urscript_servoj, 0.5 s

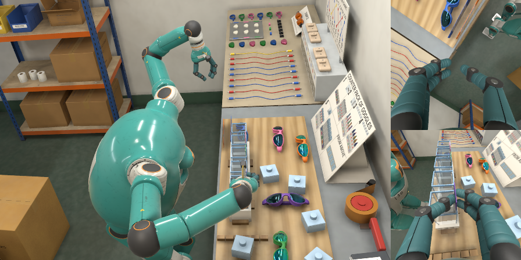R joints 101 109 -74 126 159 -48 18, 397 -170 203, 8 85 -52, 100 -6 6, 0, tips 0 -8 145, 12 6 146, -12 5 146. L joints 126 139 -57 130 -53 112 -122, 228 422 268, 18 0 -98, -85 -50 -16, 16, tips 0 17 145, 12 -16 146, -12 -16 147. Torso joints 407. Base. Camera 421 -1213 1220, -13 79 -60, 99 9 -11
servoj([1.7686, 1.9050, -1.2856, 2.1993, 2.7671, -0.8383, 0.3085]) # right
rq_move(255) # right
set_thumb([0.000, -0.008, 0.145]) # right
set_index([0.012, 0.006, 0.146]) # right
set_middle([-0.012, 0.005, 0.146]) # right
servoj([2.2023, 2.4314, -1.0025, 2.2667, -0.9208, 1.9492, -2.1244]) # left
rq_move(222) # left
set_thumb([0.000, 0.017, 0.145]) # left
set_index([0.012, -0.016, 0.146]) # left
set_middle([-0.012, -0.016, 0.147]) # left
set_torso([0.407])
set_base([0.000, 0.000, 0.0000])

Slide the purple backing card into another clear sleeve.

servoj([1.7593, 1.9020, -1.2902, 2.2020, 2.7613, -0.8303, 0.3012]) # right
rq_move(252) # right
set_thumb([0.000, -0.011, 0.145]) # right
set_index([0.012, 0.009, 0.146]) # right
set_middle([-0.012, 0.008, 0.147]) # right
rq_move(223) # left
set_middle([-0.012, -0.016, 0.146]) # left
set_base([0.000, 0.000, -0.0002])
